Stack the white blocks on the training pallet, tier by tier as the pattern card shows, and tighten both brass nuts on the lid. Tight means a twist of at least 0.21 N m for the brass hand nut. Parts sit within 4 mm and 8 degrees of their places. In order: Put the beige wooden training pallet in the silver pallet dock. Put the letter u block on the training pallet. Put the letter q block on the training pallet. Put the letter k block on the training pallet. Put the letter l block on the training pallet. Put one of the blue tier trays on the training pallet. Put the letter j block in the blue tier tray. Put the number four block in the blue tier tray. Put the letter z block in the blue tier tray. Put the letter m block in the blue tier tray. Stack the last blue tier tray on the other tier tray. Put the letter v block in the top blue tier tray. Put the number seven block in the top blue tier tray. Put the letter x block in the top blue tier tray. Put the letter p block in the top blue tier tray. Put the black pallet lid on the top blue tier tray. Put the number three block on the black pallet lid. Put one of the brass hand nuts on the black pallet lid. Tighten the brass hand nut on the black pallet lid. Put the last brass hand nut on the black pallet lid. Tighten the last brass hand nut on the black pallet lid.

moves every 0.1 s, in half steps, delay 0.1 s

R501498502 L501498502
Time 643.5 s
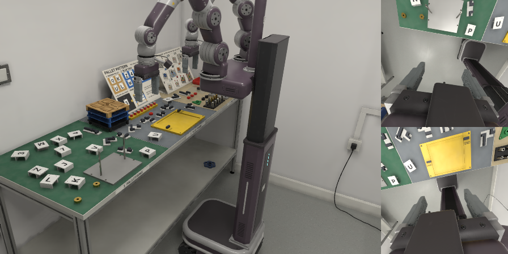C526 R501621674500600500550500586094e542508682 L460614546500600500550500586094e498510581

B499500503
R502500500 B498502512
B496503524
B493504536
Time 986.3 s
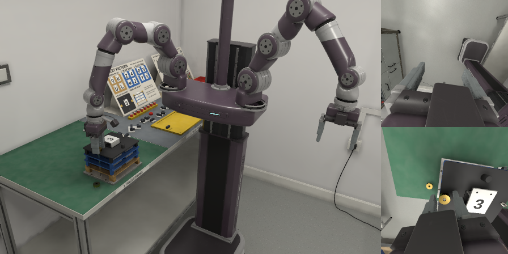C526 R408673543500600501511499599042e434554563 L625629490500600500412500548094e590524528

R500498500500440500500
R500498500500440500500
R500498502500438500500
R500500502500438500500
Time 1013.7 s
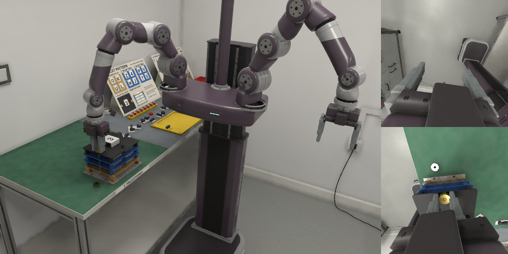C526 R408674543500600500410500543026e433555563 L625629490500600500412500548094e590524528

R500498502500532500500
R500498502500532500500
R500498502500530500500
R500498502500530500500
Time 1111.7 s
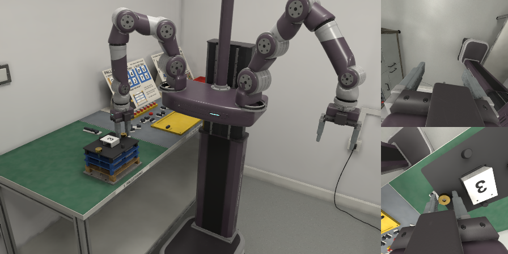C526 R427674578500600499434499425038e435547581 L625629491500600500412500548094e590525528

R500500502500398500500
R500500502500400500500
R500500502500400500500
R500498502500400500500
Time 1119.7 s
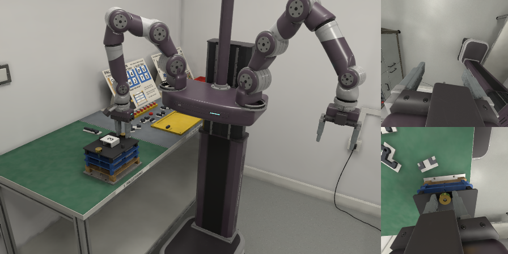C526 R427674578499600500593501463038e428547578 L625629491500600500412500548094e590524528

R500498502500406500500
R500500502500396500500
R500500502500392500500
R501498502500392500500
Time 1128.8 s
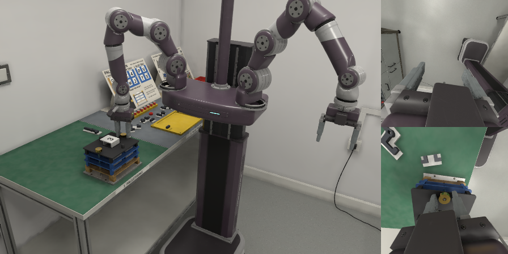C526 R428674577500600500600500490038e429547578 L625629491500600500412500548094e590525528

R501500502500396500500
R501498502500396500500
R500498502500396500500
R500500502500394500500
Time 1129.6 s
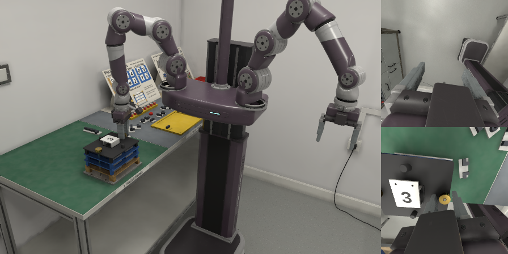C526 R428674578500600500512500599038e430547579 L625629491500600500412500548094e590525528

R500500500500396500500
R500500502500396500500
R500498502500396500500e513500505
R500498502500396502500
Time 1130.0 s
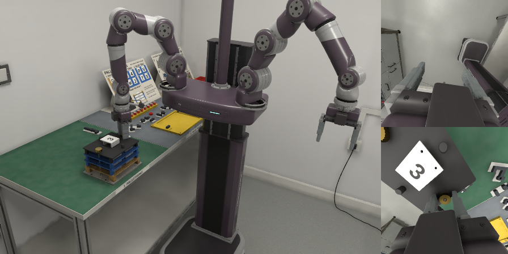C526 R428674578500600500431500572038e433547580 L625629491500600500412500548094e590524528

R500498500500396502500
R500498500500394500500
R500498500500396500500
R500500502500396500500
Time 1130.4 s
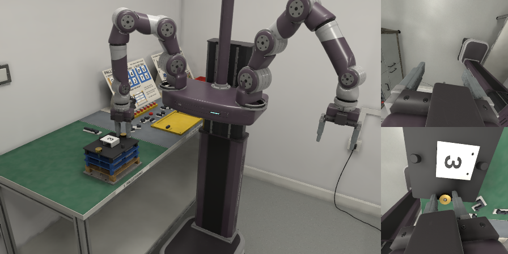C526 R428674578500600499400500502038e435547581 L625629491500600500412500548094e590524528

R498500501500396502500
R500500502500398502500
R500498502500410500500
R500498500502424500500
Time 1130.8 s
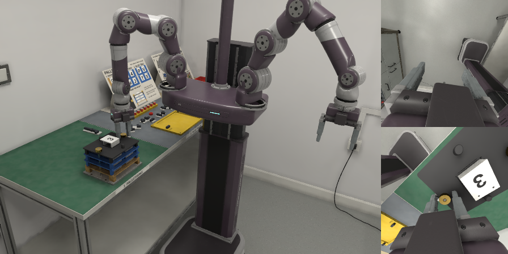C526 R428674578500600499421499439038e435547582 L625629491500600500412500548094e590524528

R500500500500444500500
R498500501500464500500
R500498502500482500500
hold
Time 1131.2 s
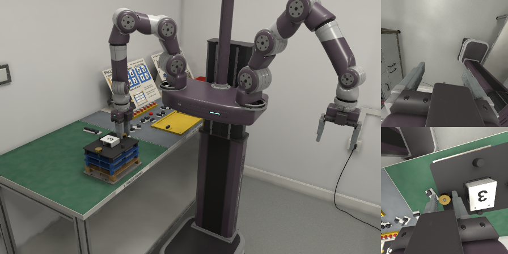C526 R428674578500600500449500414038e435547581 L625629491500600500412500548094e590524528

hold
hold
R498502501
R497504503500502500462
hold
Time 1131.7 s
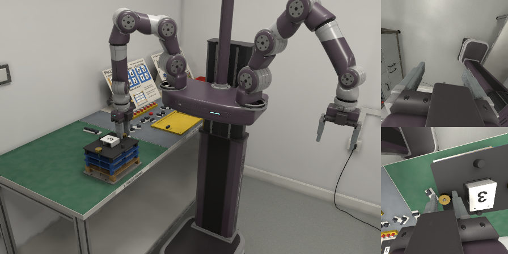C526 R427674578500600500449500414030e435548581 L625629491500600500412500548094e590524528

hold
hold
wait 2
R500500500500510500500
R500500500500524500500
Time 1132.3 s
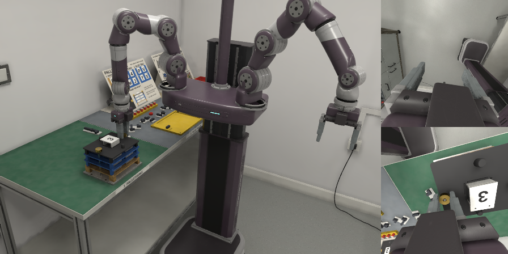C526 R427674578500600500449500414027e435548582 L625629491500600500412500548094e590524528

R500500500500538500500
R500500500500548500500
R500500500500560500500
R500500500500572500500
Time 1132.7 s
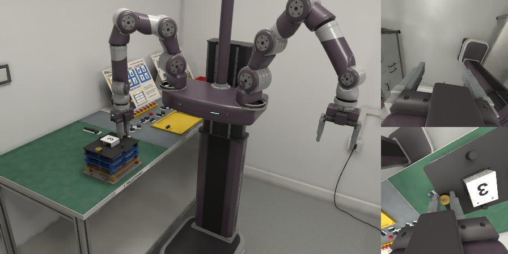C526 R427674578500600500428500430027e435548581 L625629491500600500412500548094e590524528

R500500500500576500500
R500500500500578500500
R500500500500580500500
R500500500500580500500
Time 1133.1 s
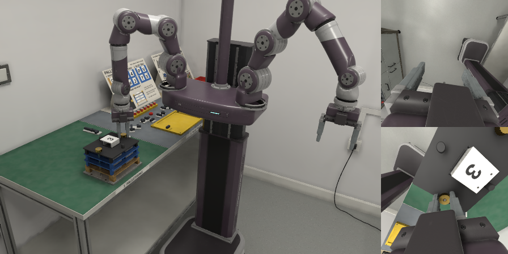C526 R427674578500600500402500479027e436548581 L625629491500600500412500548094e590524528

R500500500500578500500
R500500500498578500500
R500500500498576500500
R500500500500574500500
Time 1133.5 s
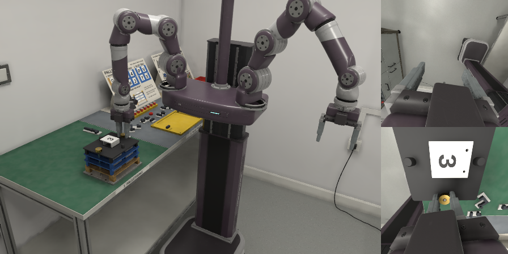C526 R428674578500600500408500538027e435548581 L625629491500600500412500548094e590524528

R500500500500570500500e482498491 Le500502500
R500500500500564500500
R500500502500558500500
R500500502500554500500e490500498 Le500502500
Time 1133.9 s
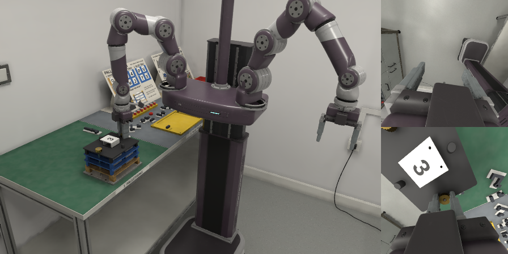C526 R428674578500600500444500583027e432547580 L625629491500600500412500548094e590525528

R500500502498550500500
R500500502498544500500
R500500502500538500500
R500500502500534500500
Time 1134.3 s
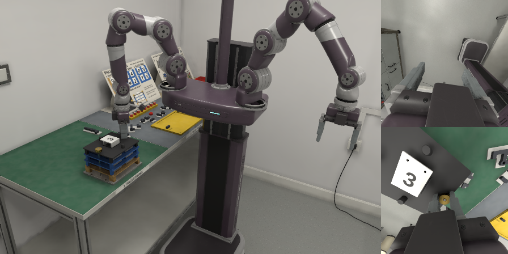C526 R428674578500600499473501596027e431547580 L625629491500600500412500548094e590525528

R500500502500532500500
R500500502500530500500
R500500502500526500500
R500500502500524500500
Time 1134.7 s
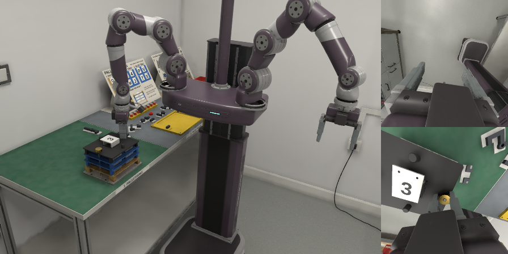C526 R428674578499600500498500600027e431547580 L625629490500600500412500548094e590525528

R500500502500524500500
R500500502500524500500
R500500502500524500500
R500500502500524500500
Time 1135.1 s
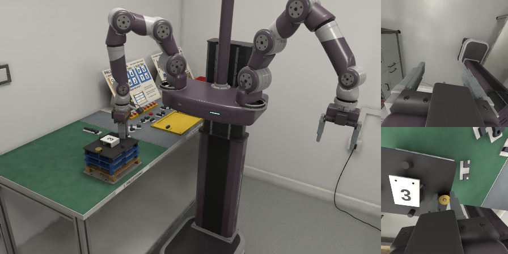C526 R428674578499600500516500599027e431547579 L625629490500600500412500548094e590525528

R500500502500524500500
R500500502500522500500
R500500502500518500500
R500498502500512500500e492500498 Le500502500
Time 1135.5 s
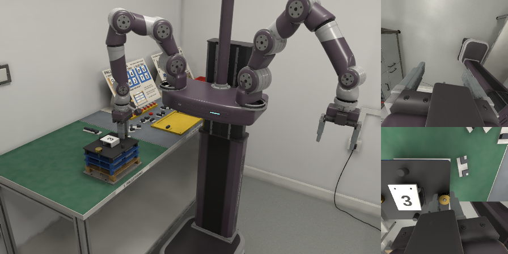C526 R428674578499600500532500595027e431547579 L625629490500600500412500548094e590525528

R500498502500510500500
R500500502500508498500
R500500502500508498500
R500500502500508500500
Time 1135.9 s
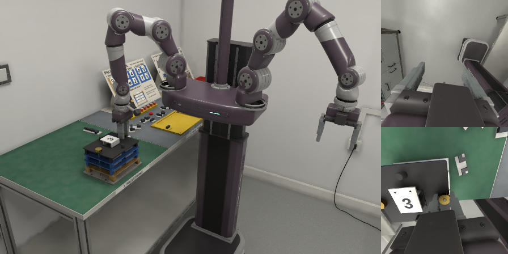C526 R428674578500600500540500592027e430547579 L625629490500600500412500548094e590525528

R500500502500510500500
R500500502500510500500
R500500502500498500500
hold
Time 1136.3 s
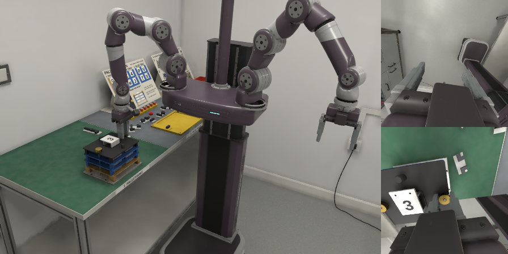C526 R428674578500600500545500589027e430547579 L625629491500600500412500548094e590525528

hold
hold
hold
R500500502500504500500
R500500502500506500500
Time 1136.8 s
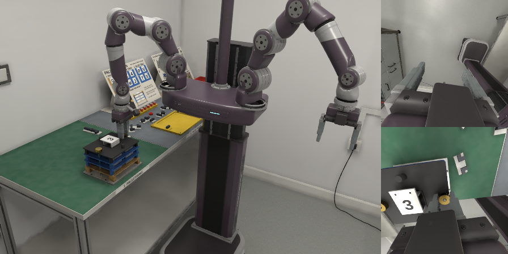C526 R428674578500600500543500590027e430547579 L625629491500600500412500548094e590525528

R500500502500508500500
R500500502500508500500
R500500502500506500500
hold
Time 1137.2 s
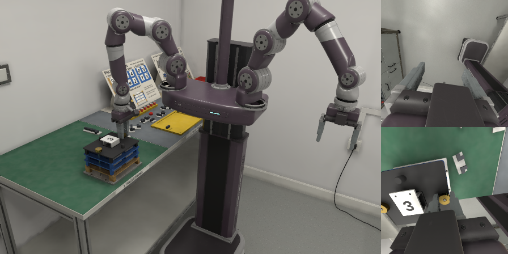C526 R428674578500600500547500588027e430547579 L625629491500600500412500548094e590525528

R500500502500504500500
hold
R500500502500504500500
R500500502500504500500
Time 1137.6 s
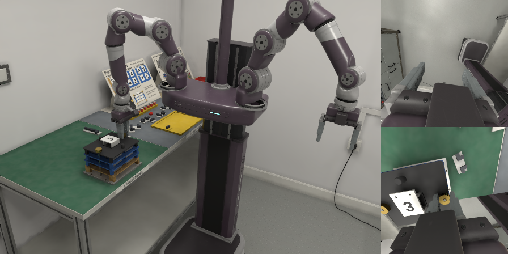C526 R428674578500600500548500588027e430547579 L625629490500600500412500548094e590525528

R500500502500504500500
R500500502500504500500
R500500502500504500500
R500500502500504500500
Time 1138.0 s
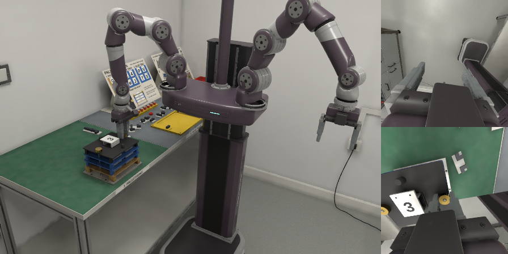C526 R428674578500600500550500587027e430547579 L625629491500600500412500548094e590525528

R500500502500504500500
R500500500500504500500
R500498502500506500500
R500498502500508500500
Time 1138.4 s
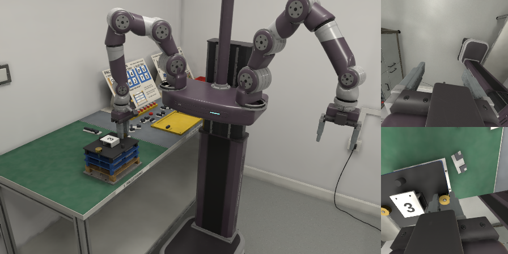C526 R428674578500600500551500586027e430547579 L625629491500600500412500548094e590525528

R500498502500508500500
R500500502500508500500
R500500502500508500500
R501500502500508500500
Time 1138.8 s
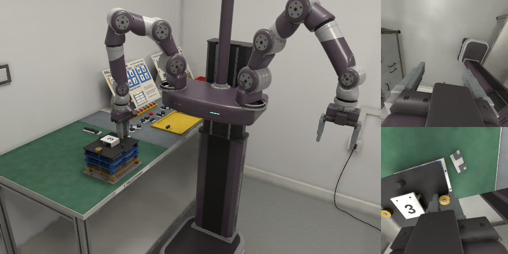C526 R427674578500600500556500583027e430547579 L625629491500600500412500548094e590525528

R502500500500508500500
R500500500500508500500
R500500500500508500500
R500500500500508500500
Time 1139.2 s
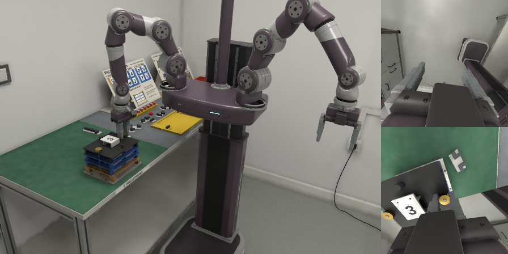C526 R428674578500600500560500580027e430547579 L625629491500600500412500548094e590525528

R500500502498508500500
R500500502498508500500
R500500502500508500500
R500500502500508500500
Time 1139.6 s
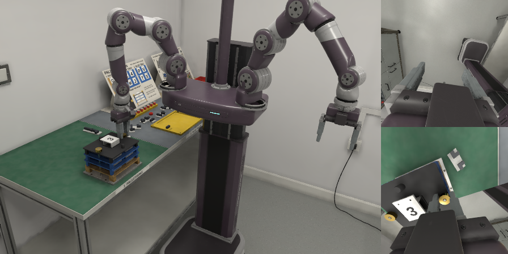C526 R428674578500600500564500577027e430547579 L625629491500600500412500548094e590525528

R500500502500506500500
R500500502500506500500
R500500502500506500500
hold
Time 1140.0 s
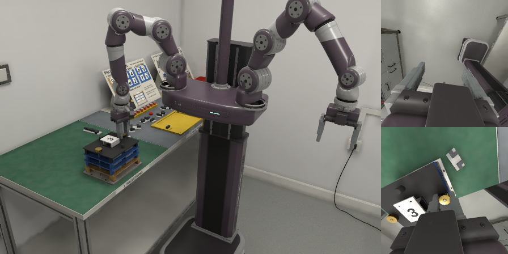C526 R428674578500600500567500574027e430547579 L625629490500600500412500548094e590525528

R500500502500502500500
R500500502500504500500
hold
R501500502500504500500
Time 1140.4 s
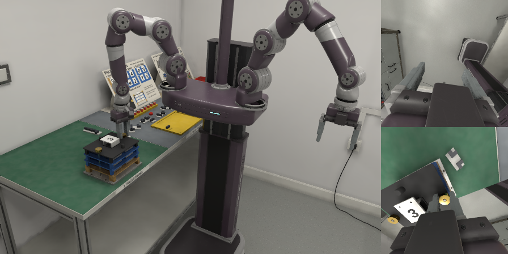C526 R428674578500600500569500572027e430547579 L625629490500600500412500548094e590525528

R500500502500504500500
R500500502500506500500
R500500502500508500500
R500500500500508500500
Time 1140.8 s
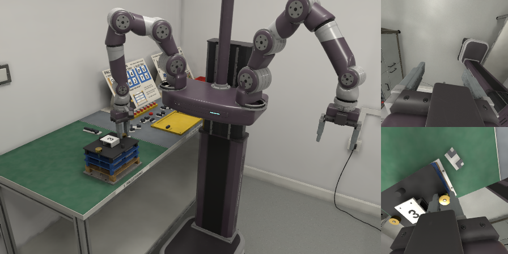C526 R427674578500600500572500570027e430547579 L625629491500600500412500548094e590525528

R500500500500506500500
R500500500500506500500
R500498502500508500500
R500498502500508500500
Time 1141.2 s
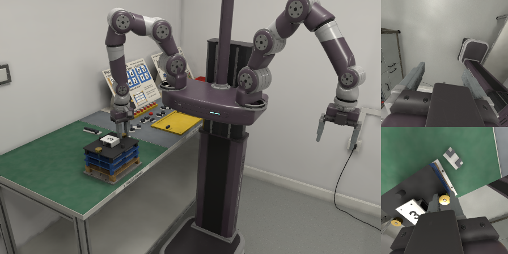C526 R428674578500600500575500567027e430547579 L625629491500600500412500548094e590525528

R500498502500506500500
R500500500500506500500
R500500500500508500500
R500500500500508500500
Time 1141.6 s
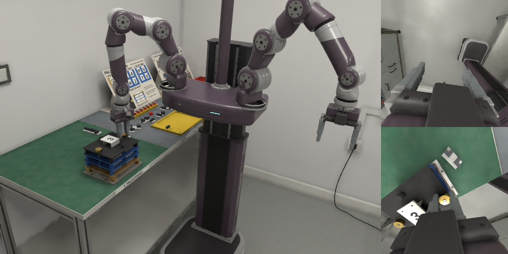C526 R428674578500600500578500563027e430547579 L625629491500600500412500548094e590525528

R500500502500506500500
R500500502498506500500
R500500502498506500500
R500500502500506500500
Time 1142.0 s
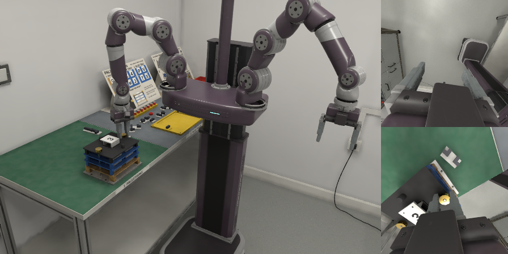C526 R428674578500600500581500558026e430547579 L625629490500600500412500548094e590525528

R500500502500506500500
R500500502500506500500
R500500502500506500500
R500498502500506500500
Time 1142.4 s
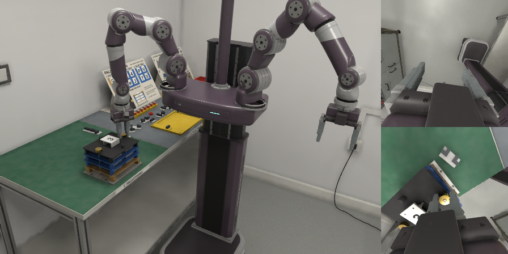C526 R428674578500600500584500555026e430547580 L625629491500600500412500548094e590525528

R500498500500508500500
R500498500500506500500
R500498500500506500500
R500500500500506500500
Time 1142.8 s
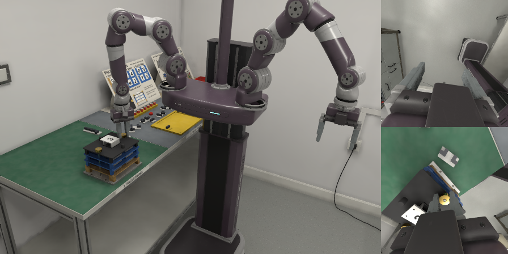C526 R428674578500600500587500550026e431547579 L625629491500600500412500548094e590525528

R500498500500506500500
R500498502500506500500
R500498502500508500500
R500498502500508500500
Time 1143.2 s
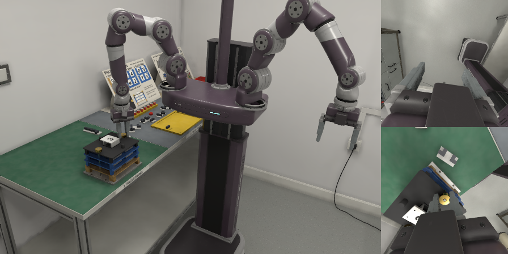C526 R428674578500600500589500546025e431547579 L625629490500600500412500548094e590525528

R500498500500506500500
R500498500500504500500
R500498500500504500500
hold
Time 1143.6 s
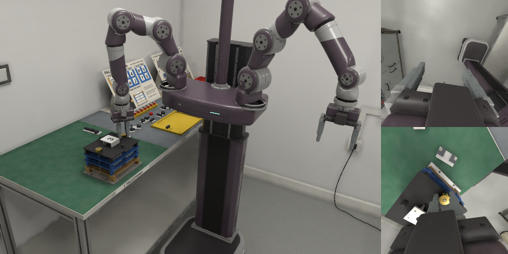C526 R428674578500600500590500544025e431547579 L625629491500600500412500548094e590525528

R500498502500504500500
hold
R500498500500504500500
R500498500500506500500
